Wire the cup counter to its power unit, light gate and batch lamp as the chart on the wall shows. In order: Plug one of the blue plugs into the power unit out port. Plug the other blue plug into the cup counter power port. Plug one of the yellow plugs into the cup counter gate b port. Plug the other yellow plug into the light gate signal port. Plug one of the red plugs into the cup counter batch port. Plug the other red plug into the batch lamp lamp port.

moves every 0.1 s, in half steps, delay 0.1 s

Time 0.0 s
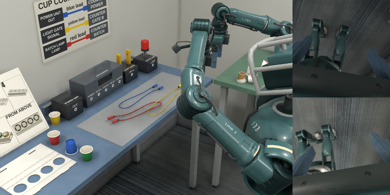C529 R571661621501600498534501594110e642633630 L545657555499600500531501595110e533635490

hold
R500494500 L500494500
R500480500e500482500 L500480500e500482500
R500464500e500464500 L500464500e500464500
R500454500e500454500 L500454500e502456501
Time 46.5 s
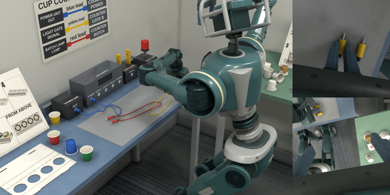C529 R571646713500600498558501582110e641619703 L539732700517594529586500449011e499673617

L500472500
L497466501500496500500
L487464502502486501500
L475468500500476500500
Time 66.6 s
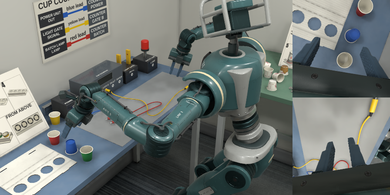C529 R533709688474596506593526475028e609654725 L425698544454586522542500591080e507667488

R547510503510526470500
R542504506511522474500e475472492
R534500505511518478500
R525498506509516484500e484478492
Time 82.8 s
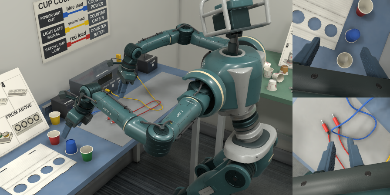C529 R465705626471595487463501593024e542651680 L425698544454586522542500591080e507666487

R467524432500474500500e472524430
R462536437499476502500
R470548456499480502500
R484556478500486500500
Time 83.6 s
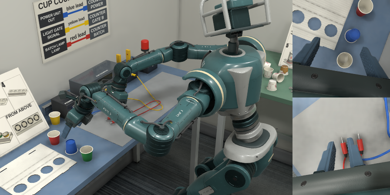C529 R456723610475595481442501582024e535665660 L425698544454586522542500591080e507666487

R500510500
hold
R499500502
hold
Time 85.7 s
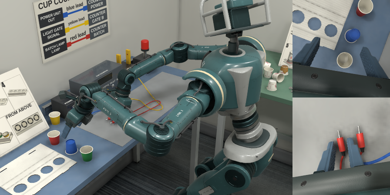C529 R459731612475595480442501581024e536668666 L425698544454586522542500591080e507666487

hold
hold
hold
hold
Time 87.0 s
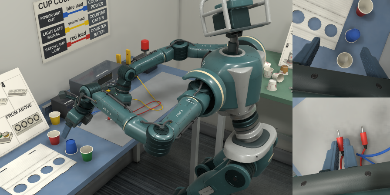C529 R461724610475595481444501583011e536665665 L425698544454586522542500591080e507666487

R550460527499524502500
R549468535498526499500
R536476545499528497500
R522484556501530498500
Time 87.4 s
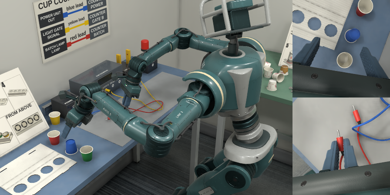C529 R471715616471594486460502592011e540655677 L425698544454586522542500591080e507667488

R519488563501530498500
R522490566500530500500e527476545
R524490569500528500500
R523490571500528500500
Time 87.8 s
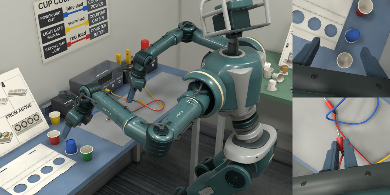C529 R476713630468595493482501598011e545650686 L425698544454586522542500591080e507667487

R523498571501528498500
R521500570501528498500e531486535
R515504568500526500500
R507506568500526500500
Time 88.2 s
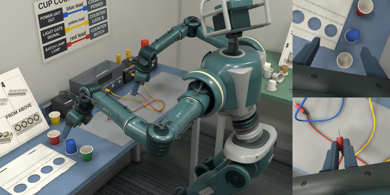C529 R480712646468595499503502600011e552647696 L425698544454586522542500591080e507667487

R500506571501526498500
R495506572501524498500
R491508573500524500500
R485508571502524501500
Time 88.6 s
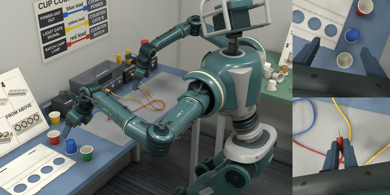C529 R480713662469595505522502598011e558647702 L425698544454586522542500591080e507667487

R482510568502524501500e506502506
R481512563500526500500
R479516563500524500500
R476524561500522500500
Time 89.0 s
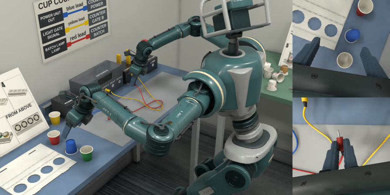C529 R476716677471595511540501592011e559649704 L425698544454586522542500591080e507667487

R470528560502522501500
R467526555502522501500
R469516543499514502500
R473508531499506502500
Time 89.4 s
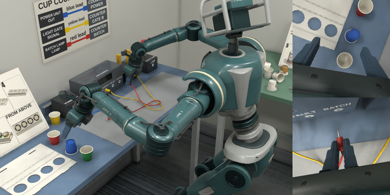C529 R471721688473595516553501585011e556654702 L425698544454586522542500591080e507667487

R479504518
R486502510502502501500
R492502504
R497502501500500500500
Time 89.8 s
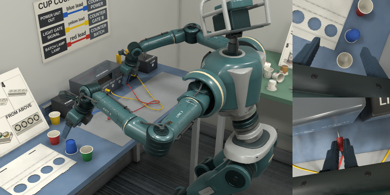C529 R466722693473595517556501583011e554657700 L425698544454586522542500591080e507667487

R500500500
Re501492498
Le501496498
hold
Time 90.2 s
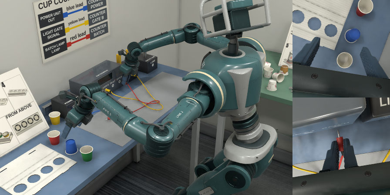C529 R466723693473595517556501583011e554657700 L425698544454586522542500591080e507667487

hold
R499502502
hold
R497498503
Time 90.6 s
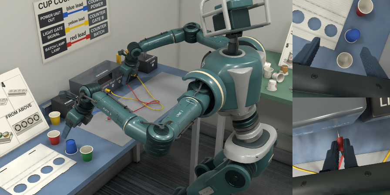C529 R466723693473595517556501583011e554656700 L425698544454586522542500591080e507666487

R496498505
R496500505
R496502505
R494502504
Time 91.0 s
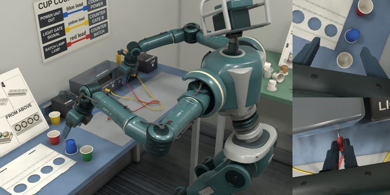C529 R465722694473595517556501583011e553656699 L425698544454586522542500591080e507666487

R492500504
hold
R494500504
hold
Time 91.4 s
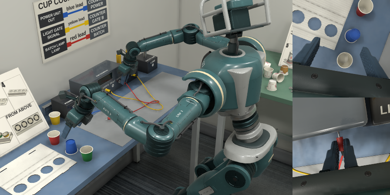C529 R464723695473595517556501583011e552657699 L425698544454586522542500591080e507666487

R497500503
R497500503
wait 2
R497500503
hold
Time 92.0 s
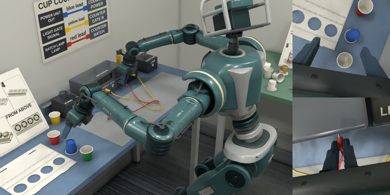C529 R464722695473595517556501583011e552657698 L425698544454586522542500591080e507666487

R495500503
R494500504
R494500504
R494500504
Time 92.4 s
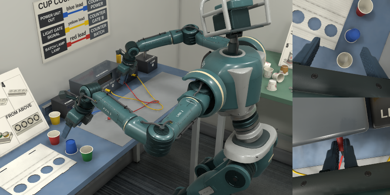C529 R463722695473595517556501583011e552658698 L425698544454586522542500591080e507666487

R492500506
R491500508
R489500509
R489502509
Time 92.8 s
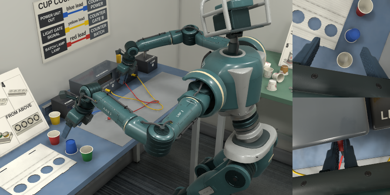C529 R463722696474595516556501583011e551658697 L425698544454586522542500591080e507666487

R489502509
R491502508
R491502508
hold
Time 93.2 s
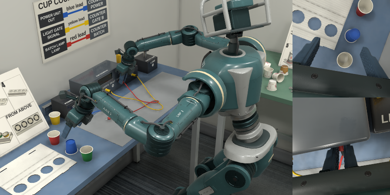C529 R462722696474595516556501583011e551659696 L425698544454586522542500591080e507666487

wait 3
R492502506
hold
R494502504
R497502503
hold
R499502502
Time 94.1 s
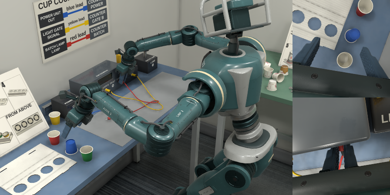C529 R462723696474595517556501583011e551658697 L425698544454586522542500591080e507666487

hold
hold
hold
R501502503500500500517
hold
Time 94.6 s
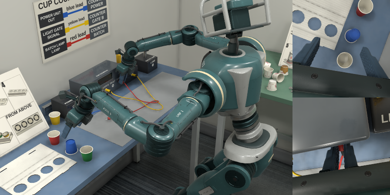C529 R462723696473595517556501583011e551658697 L425698544454586522542500591080e507666487

R500502500
hold
hold
hold
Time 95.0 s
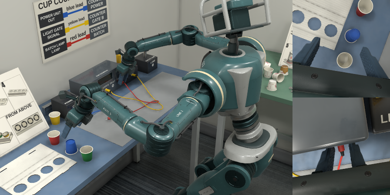C529 R462723696473595517556501583028e551658697 L425698544454586522542500591080e507666487

R503488499
R507476498
R510462495
R514454490
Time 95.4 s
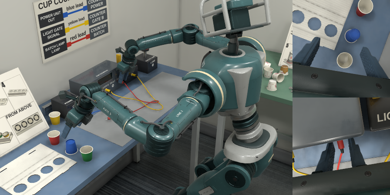C529 R463719696473595517556501583028e552657698 L425698544454586522542500591080e507666487

R514454482500492500500
R513460473500484500500
R508468456501480503500
R504474436501474503496e503478497
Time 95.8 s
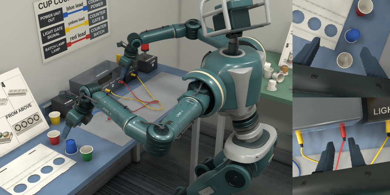C529 R465711692472595515551501586028e555652700 L425698544454586522542500591080e507666487

R498478422501472503500
R493480411501472503500
R490486408501472503500
R489490412501472503500e480492472
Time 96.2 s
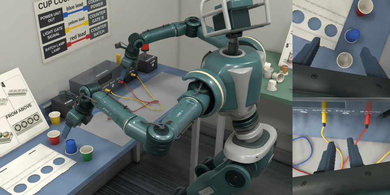C529 R465705673466594509530501595024e554648698 L425698544454586522542500591080e507666487

R490496423499472502500
R490500429499470504500
R490502436499470504500
R488502441499470502500
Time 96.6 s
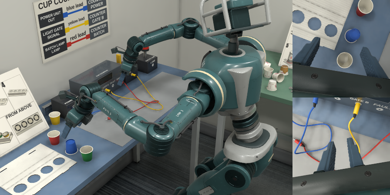C529 R463704656463593502508502600024e550648693 L425698544454586522542500591080e507666487

R487502443499470502500e485506476
R488504446499470504500
R490504448499470504500
R490504448499470502500
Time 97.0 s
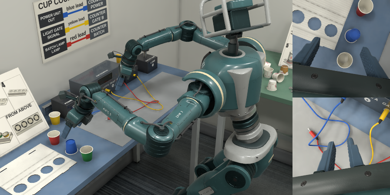C529 R460705644462592493485502599024e547650688 L425698544454586522542500591080e507667487

R488504448499470502500
R486504447499470504500
R484506446499470504500
R481508443499472502500
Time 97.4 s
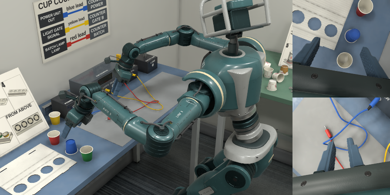C529 R457706632463591483463502593024e543653683 L425698544454586522542500591080e507667487

R471524442500472500500e474524443
R464538444500474500500
R469550458499480502500
R481556475499486502500
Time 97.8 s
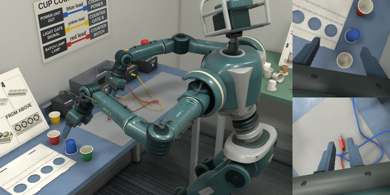C529 R452711621466591477447502585024e537659671 L425698544454586522542500591080e507666487

R491556489
R497550497
R500536500
R499520502
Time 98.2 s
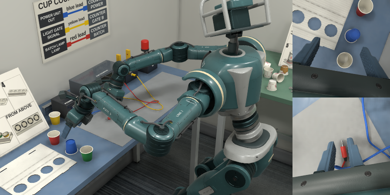C529 R449723617467591474441502581024e536667665 L425698544454586522542500591080e507666487

R499510502
hold
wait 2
R500502500
R500504500503500499500
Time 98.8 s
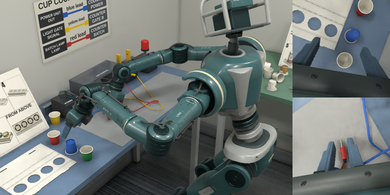C529 R449725617467591475441502581024e536669665 L425698544454586522542500591080e507666487

R502510501503500497500
R506512502501500496500
R507514504501502496500
R509514505504502495500
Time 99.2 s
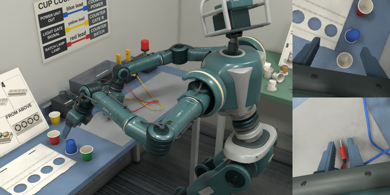C529 R450727618469592476442502581024e535670664 L425698544454586522542500591080e507666487

R513514506504500493500
R513512506504500493500
R510508508504500495500
R511506506504500495500
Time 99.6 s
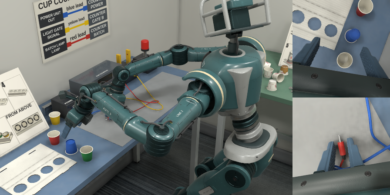C529 R452730619473594479442502582024e535670664 L425698544454586522542500591080e507666487

R507504504
R505502504
hold
hold
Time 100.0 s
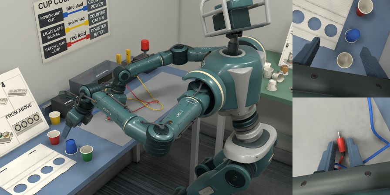C529 R454731620475595480442502582024e536670665 L425698544454586522542500591080e507666487

hold
R500500500500500500476
hold
hold
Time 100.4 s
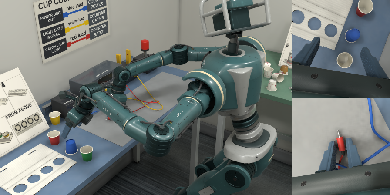C529 R454731620475595480442502582016e536670665 L425698544454586522542500591080e507666487

hold
hold
hold
R500496494e497490495
R500494487
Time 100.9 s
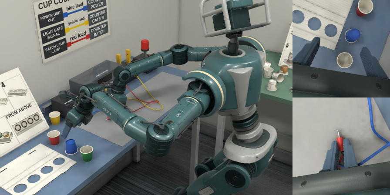C529 R454731620475595480442502582011e536670665 L425698544454586522542500591080e507666487

R504492480499500502500
R514494477499500504500
R527496475497500503500
R538498473
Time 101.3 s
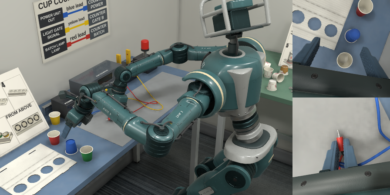C529 R455730616473594480442501582011e536668665 L425698544454586522542500591080e507667487

R545498473500504500500
R545496477501508498500
R544494483501510498500e505476516
R541492490501512498500
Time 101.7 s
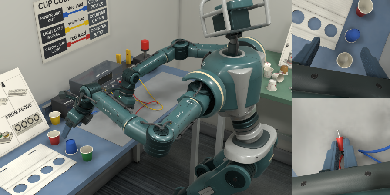C529 R464729611472594480445501583011e537666671 L425698544454586522542500591080e507667487

R537488502501512498500
R535482514501514498500
R534476524501514498500
R535474535501514498500
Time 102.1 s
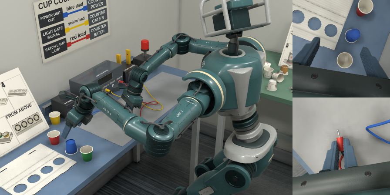C529 R473726611471594483453501588011e539660676 L425698544454586522542500591080e507666487

R532474542501512498500e522468541
R529474545501512498500
R525478546501516498500
R521482545501518498500
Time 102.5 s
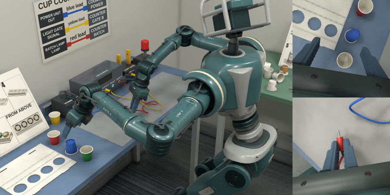C529 R479721618470595486461501592011e544653685 L425698544454586522542500591080e507666487

R517484545500518500500
R515484545500520500500
R514484547500520500500e523480526
R514484547500520500500
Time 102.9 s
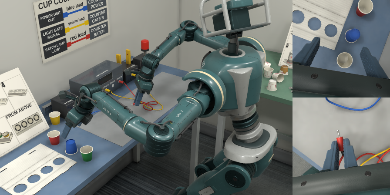C529 R484717630469595491476502597011e549650692 L425698544454586522542500591080e507666487

R515486549501520498500
R515488549501520498500
R516492547500520500500
R516496547500520500500
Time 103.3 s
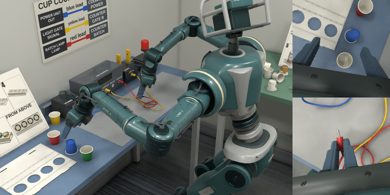C529 R487713640468595496491502600011e554647698 L425698544454586522542500591080e507666487

R516498547500518500500e527488521
R516498547500518500500
R514496547501518498500
R513498549501518498500
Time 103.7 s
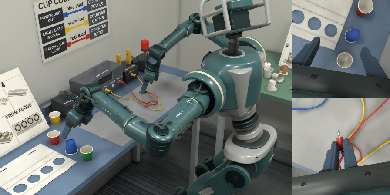C529 R491713651468595500506502600011e561645703 L425698544454586522542500591080e507667487

R515500549502518501500
R516500547502518501500
R513500549500518500500
R512500548500518500500
